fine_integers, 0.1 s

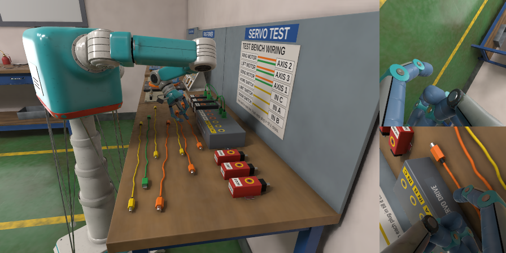R 352 -298 925, 16 -66 -73, 56 67 -48, 0, tips 0 26 79, 26 0 123, 0 26 124, 15 0 93. L 211 289 925, -16 66 -73, -81 34 48, 0, tips 0 -26 78, 25 0 123, 0 -25 124, 15 0 92. Base. Camera -222 -985 1256, 60 70 -39, 76 -65 0
35243,-29772,92508,7052,25342,-9027,0,0,2605,7882,2621,0,12311,0,2598,12372,1486,0,9252,21129,28947,92469,-13444,23996,10411,0,0,-2583,7830,2512,0,12307,0,-2457,12372,1464,0,9250,0,0,0

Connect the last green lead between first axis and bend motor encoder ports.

35245,-29770,92573,7168,25331,-9059,0,0,2292,8436,2631,0,12307,0,2535,12373,1883,0,8326,21132,28928,92419,-13431,23997,10414,0,0,-2344,8456,2518,0,12341,0,-2443,12379,1778,0,8385,301,515,-1196
